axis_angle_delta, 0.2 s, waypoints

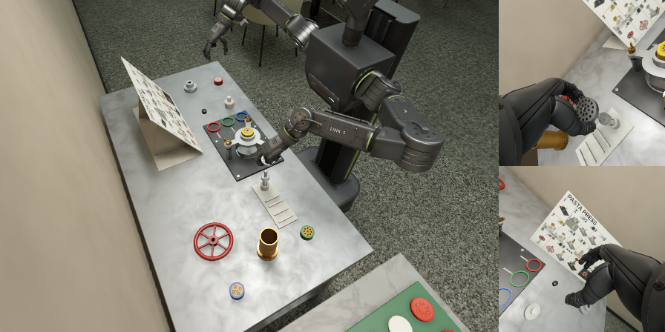R 437 -298 292, 0 0 -100, 100 -1 0, 58, tips 12 4 105, 20 75 106, 5 75 106, -8 34 55, -18 33 50. L 479 175 174, 0 0 -100, -97 22 0, 39, tips 13 -14 104, 20 -67 105, 6 -65 105, -8 -36 47, -19 -35 43. Base. Camera 816 653 916, -29 -53 -80, -88 48 0

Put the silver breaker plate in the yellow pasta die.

right position: 0.0 0.0 0.0; rotation: 0.92 -0.31 0.22 0.1; gripper: 5.9; index: 0.0 0.0 0.0; middle: 0.0 0.0 0.0; ring: 0.0 0.0 0.0; little: 0.0 0.0 0.0
left position: -0.6 -5.8 1.0; rotation: -0.06 0.04 -1.00 6.8; gripper: 2.4; thumb: 0.1 -1.4 -0.3; index: -0.1 0.8 -0.1; middle: 0.0 0.5 -0.1; ring: 0.0 0.1 0.1; little: 0.0 0.0 0.0
base: 0.0 0.0 0.0
